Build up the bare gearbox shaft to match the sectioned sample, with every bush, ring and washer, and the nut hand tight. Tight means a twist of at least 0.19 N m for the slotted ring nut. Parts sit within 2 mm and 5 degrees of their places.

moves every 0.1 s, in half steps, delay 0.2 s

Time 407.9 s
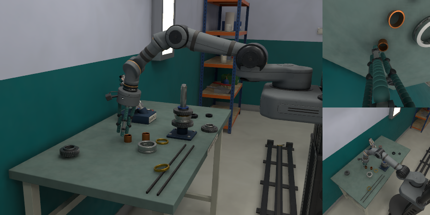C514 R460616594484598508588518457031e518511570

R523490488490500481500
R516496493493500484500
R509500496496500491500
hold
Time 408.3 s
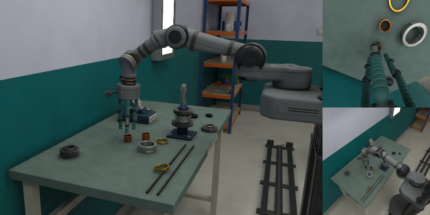C514 R465612592497600502590503456053e517511572

hold
hold
R499514502
R499526502
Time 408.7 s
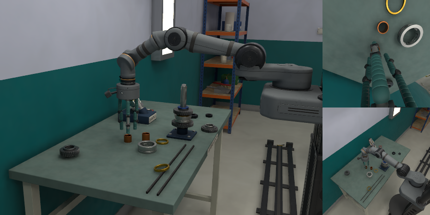C514 R466612591500600501590500456053e517513573

R500530500
R500528500
R500520500
R500514500
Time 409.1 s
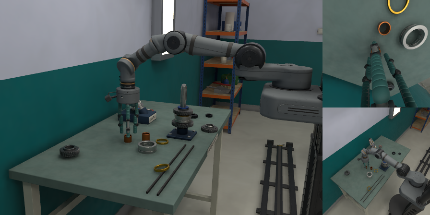C514 R466617592500600501590500456053e516517573

hold
hold
hold
R500500500500500500473
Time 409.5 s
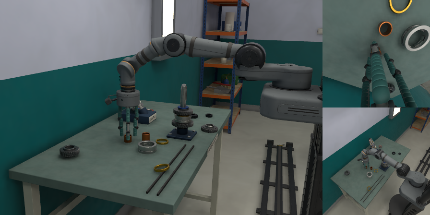C514 R466620592500600501590500456053e516519573

hold
hold
hold
hold
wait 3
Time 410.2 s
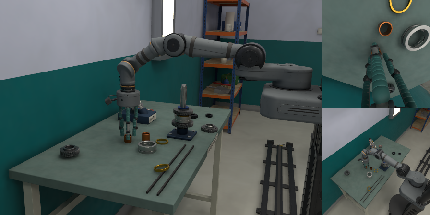C514 R466620592500600501590500456042e516519573

hold
hold
hold
R500500500500500500490
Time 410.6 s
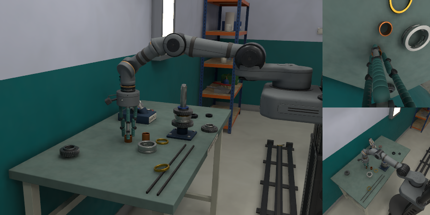C514 R466620592500600501590500456033e516519573

hold
hold
hold
hold
R502480501
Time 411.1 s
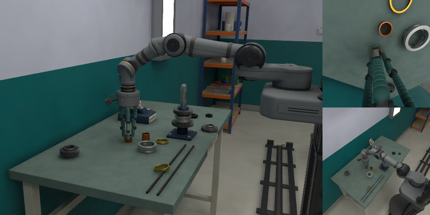C514 R466620592500600501590500456033e516519573

R507458504
R523434509
R542420515498500499500
R555414520
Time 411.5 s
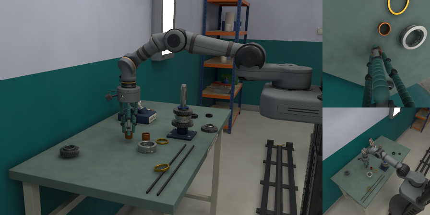C514 R467614592500600501590501456033e517515573

R564416525
R569418524
R570416522
R569416524
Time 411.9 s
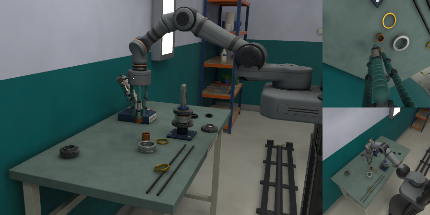C514 R479595597499600500590501456033e525495574

R571418525
R571418525
R570418527
R571418525
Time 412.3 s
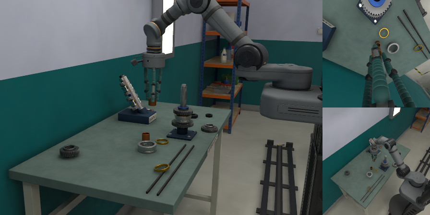C514 R495577602499600501590501456033e538478574

R573420526
R572428528
R569438528
R563458527
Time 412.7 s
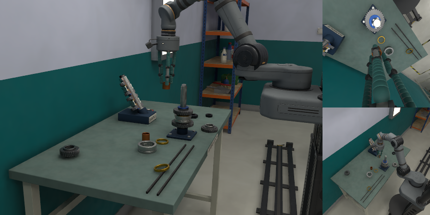C514 R510559608499600501590501456033e553467573

R559476522
R552498518
R544516516
R526522511
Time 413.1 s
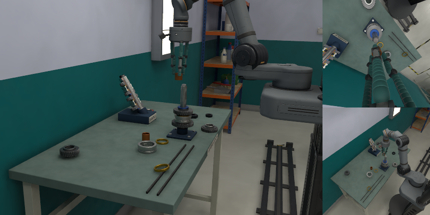C514 R523552613499600500590501456033e563461573

R510518506
R502510501
hold
hold
